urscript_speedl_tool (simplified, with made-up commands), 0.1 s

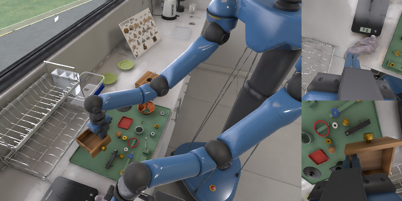R -225 774 516, 0 100 0, -60 0 -80, 9. L -130 707 170, -43 89 -17, 22 28 93, 3. Base. Camera 1737, 1 71 70, 100 -1 0

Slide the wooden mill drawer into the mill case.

right: speedl(in_tool([0.000, 0.000, 0.000, 0.00, 0.00, 0.00]), a=5)
right: rq_move(255)
left: speedl(in_tool([-0.070, 0.016, 0.085, -0.10, -0.14, 0.01]), a=5)
left: rq_move(255)
set_base([0.000, 0.000, 0.00])
